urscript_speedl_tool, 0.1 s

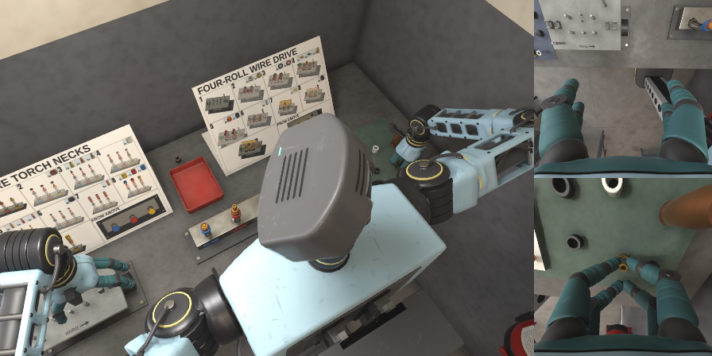R 400 1053 652, 0 100 0, 77 0 64, 4, tips 19 -9 130, 19 11 130, -19 6 130, -19 -5 130. L -344 745 187, 0 100 0, 87 0 49, 112, tips 19 66 131, 19 -66 131, -19 -66 131, -19 66 131. Base. Camera 1079, -2 86 50, 100 2 0

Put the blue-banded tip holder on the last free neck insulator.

speedl(in_tool([0.005, 0.004, -0.014, 0.00, 0.00, 0.00]), a=5) # right
rq_move(255) # right
set_thumb([0.000, 0.000, 0.000]) # right
set_index([0.000, 0.000, 0.000]) # right
set_middle([0.000, 0.000, 0.000]) # right
set_ring([0.000, 0.000, 0.000]) # right
speedl(in_tool([0.000, 0.000, 0.000, 0.00, 0.00, 0.00]), a=5) # left
rq_move(0) # left
set_thumb([0.000, 0.000, 0.000]) # left
set_index([0.000, 0.000, 0.000]) # left
set_middle([0.000, 0.000, 0.000]) # left
set_ring([0.000, 0.000, 0.000]) # left
set_base([0.000, 0.000, 0.00])
